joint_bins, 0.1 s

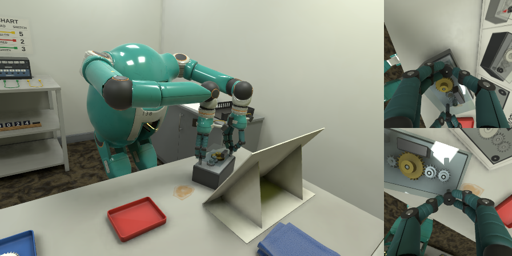R joints 97 44 -70 98 -95 91 -45, 485 -62 123, 1 -2 -100, 49 -87 2, 16, tips 0 -16 145, 12 15 146, -12 17 146. L joints 88 40 -54 86 -104 100 41, 533 87 122, -2 0 -100, 94 -34 -1, 15, tips 0 16 144, 12 -15 146, -12 -17 146. Torso joints 430. Base. Camera 936 -712 519, -58 74 -35, 76 64 9

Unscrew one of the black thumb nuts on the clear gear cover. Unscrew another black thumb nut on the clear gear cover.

128 129 127 129 128 126 84 1 128 128 128 128 128 128 128 128 128 130 129 125 127 130 126 173 0 128 128 128 128 128 128 128 128 128 128 128 128 128
